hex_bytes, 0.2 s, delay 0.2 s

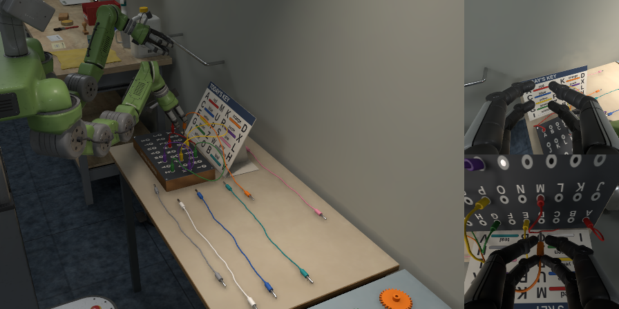R -202 896 1861, 39 90 20, -45 0 89, 9, tips 18 -12 146, 18 13 146, -18 5 147, -18 -11 147. L -250 634 1995, 85 51 7, 9 0 -100, 21, tips 18 18 147, 18 -18 147, -18 -18 147, -18 19 146. Base. Camera 1051, 0 49 87, 100 -1 0

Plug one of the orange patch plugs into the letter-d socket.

84180885380879F7DCE63800800800800800800800800800800800800800800800800800800D66800800800800800800800800800800800800800800800
